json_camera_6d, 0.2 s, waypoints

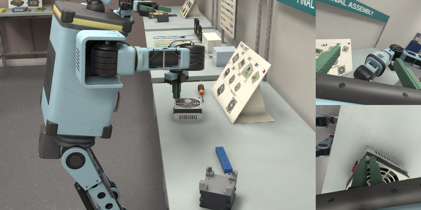R 88 -44 1845, 2 92 39, 77 -26 58, 8. L 11 -437 1804, 75 30 -59, -65 18 -74, 110. Base. Camera 756, -2 -92 -39
{"right": {"position": [0.088, -0.044, 1.845], "rotation": [-0.639, -0.283, 0.715, 0.769, -0.263, 0.583], "gripper": 0.008}, "left": {"position": [0.011, -0.437, 1.804], "rotation": [0.118, -0.936, -0.331, -0.651, 0.179, -0.738], "gripper": 0.110}, "base": [0.000, 0.000, 0.000]}

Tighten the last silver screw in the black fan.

{"right": {"position": [0.088, -0.043, 1.844], "rotation": [-0.204, -0.374, 0.905, 0.979, -0.099, 0.179], "gripper": 0.000}, "left": {"position": [0.010, -0.437, 1.803], "rotation": [0.118, -0.936, -0.332, -0.651, 0.179, -0.738], "gripper": 0.110}, "base": [0.000, 0.000, 0.000]}
